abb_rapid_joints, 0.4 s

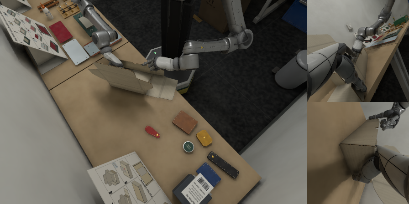R joints 33 50 -64 113 27 -29 -35, 616 -110 825, 75 7 -66, -14 99 -6, 29, tips 15 27 134, 25 72 135, 7 73 135, -11 74 131. L joints 8 40 -27 125 79 -46 -30, 477 84 862, 8 -56 -83, -35 76 -55, 72, tips 9 10 133, 16 -110 135, 7 -47 80, -11 -43 71. Torso joints 740. Base. Camera 968 371 1654, -34 -22 -91, -44 90 -5
T_ROB_R: MoveAbsJ [32.8,49.7,-63.5,112.9,26.7,-28.6,-35.4], vmax, fine, tool0;
T_ROB_R: g_MoveTo 29.3;
T_ROB_R: Set_thumb [14.7,27.4,134.3];
T_ROB_R: Set_index [25.4,72.4,135.2];
T_ROB_R: Set_middle [6.8,73.3,135.2];
T_ROB_R: Set_ring [-10.8,73.7,131.4];
T_ROB_L: MoveAbsJ [8.0,40.0,-26.8,125.2,78.8,-45.6,-29.5], vmax, fine, tool0;
T_ROB_L: g_MoveTo 72.4;
T_ROB_L: Set_thumb [8.8,10.0,133.0];
T_ROB_L: Set_index [16.1,-110.4,134.8];
T_ROB_L: Set_middle [6.6,-46.7,80.0];
T_ROB_L: Set_ring [-10.7,-43.4,71.1];
Set_torso [739.5];
Set_base [0.0,0.0,0.0];

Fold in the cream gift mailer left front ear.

T_ROB_R: MoveAbsJ [31.4,49.1,-63.1,111.7,25.0,-26.6,-36.4], vmax, fine, tool0;
T_ROB_R: g_MoveTo 30.9;
T_ROB_R: Set_thumb [14.5,26.8,133.6];
T_ROB_R: Set_index [25.5,76.3,136.2];
T_ROB_R: Set_middle [6.8,73.7,134.8];
T_ROB_R: Set_ring [-10.8,73.9,131.5];
T_ROB_L: MoveAbsJ [13.7,40.6,-26.2,118.2,90.5,-48.6,-41.3], vmax, fine, tool0;
T_ROB_L: g_MoveTo 72.7;
T_ROB_L: Set_thumb [8.1,10.1,133.2];
T_ROB_L: Set_index [16.1,-111.2,134.7];
T_ROB_L: Set_ring [-10.8,-43.4,71.2];
Set_base [0.0,0.2,0.0];
